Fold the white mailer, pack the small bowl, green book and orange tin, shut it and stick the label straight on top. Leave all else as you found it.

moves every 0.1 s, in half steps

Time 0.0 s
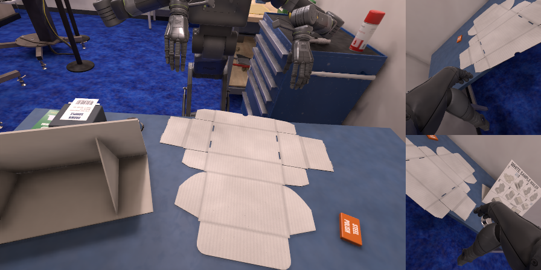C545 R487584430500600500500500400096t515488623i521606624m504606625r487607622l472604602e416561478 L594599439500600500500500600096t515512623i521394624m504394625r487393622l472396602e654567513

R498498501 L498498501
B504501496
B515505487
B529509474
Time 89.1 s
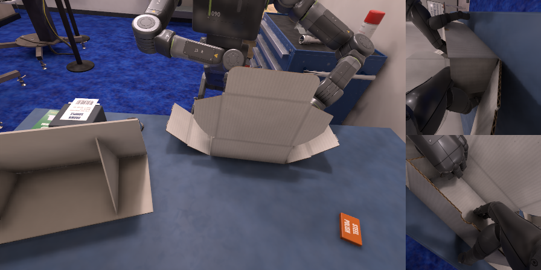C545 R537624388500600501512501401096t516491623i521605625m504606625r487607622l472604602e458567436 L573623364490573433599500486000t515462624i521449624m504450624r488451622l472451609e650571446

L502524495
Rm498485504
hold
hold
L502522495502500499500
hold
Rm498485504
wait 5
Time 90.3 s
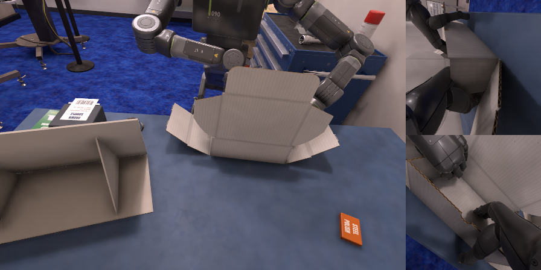C545 R537624388500600501512501401096t516491623i521605625m504606625r487607622l472604602e458567436 L573623364490574433599500486000t514462624i520449625m504449625r487450622l472451609e650571446

hold
Rm498486504
hold
hold
hold
Rm498486503
hold
hold
hold
hold
hold
Rm498487503
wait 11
Rm498488503
hold
Rm498488504
hold
hold
Rt500498501
Rt499497501
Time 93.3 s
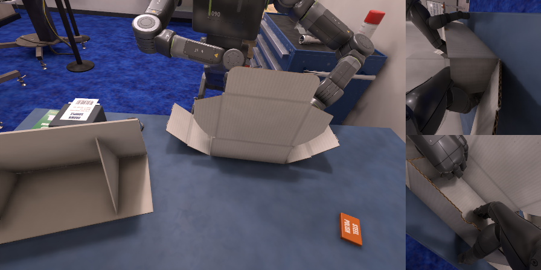C545 R537624388500600501512501401096t516489623i521605625m504607625r487607622l472604602e458567436 L573623364490574433599500486000t514462624i520449625m504449625r487450622l472451609e650571446

Rt499497500
hold
Rt500501500i500499500m499487503
R489508506i500495501m500490501r500494500l501496502e501488496 L501516496499500496500
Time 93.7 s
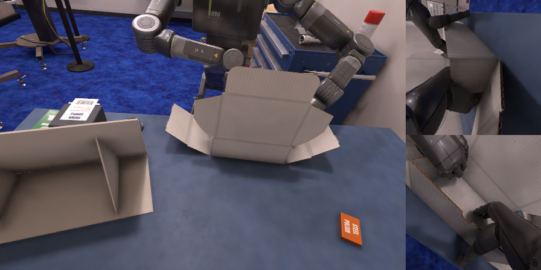C545 R537624388500600501512501401096t515486622i521604625m504607625r487607622l472604602e458567436 L573623364490574433599500486000t514462624i520449625m504449625r487450622l472451609e650571446

R490464508m500487500r500489500l501492504e496468489 L501504496493500492500
R494420506r500495500e495452485 L501498496491500493500
R499390509m500498499r500496500l500499500e495442485 L499498498494498496500
R482394510504492501500m500499500r500498500l500499500e480442492
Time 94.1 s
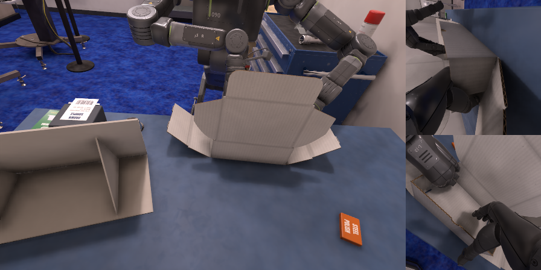C545 R536610390499600507510507401093t515488623i521596627m504595625r487598622l472597606e457558433 L574622363494572431599495486000t515462624i520448625m504449625r487451622l473451609e651570447

R459412504503478503500t500504501i500506498
R427434496502460506500t500522505i500499500m500494500l500499501
R399452491503444508500t500505501i500506498m501500500
R382466490503436508500t500502499i500504498m500502500
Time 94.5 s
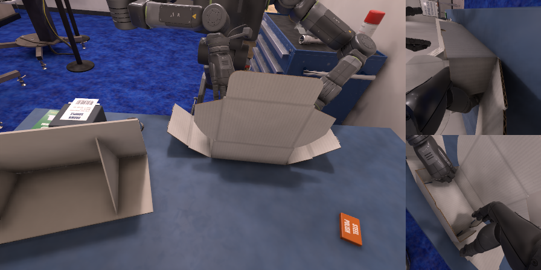C545 R519594389492599508541510410079t515500626i521595627m504593625r487596622l472597606e442549437 L574622363494571430599495486000t515462624i520448625m504449626r487451622l473451609e651570447

R378470490503434508500t500496498i500506498m500503500
R380470489501434508500t500500499
R382472488501434508500
R378482492498448505500e439492551
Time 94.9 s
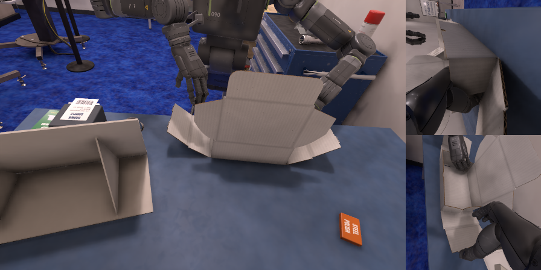C545 R493588386484599502577514438082t515498624i521595627m504595625r487596622l472596606e424546448 L574622363494571430599495486000t515462624i520448625m504449626r487451622l473452609e651570447

R373496495494472496500t500509501m500498500e432502566 Lt501485494i500508497m501505497
R371510501492492488500t501525500i500496501m500493500
R369518501491498486500t500498500i500504498m500501500
R397538502492498488500m500503500
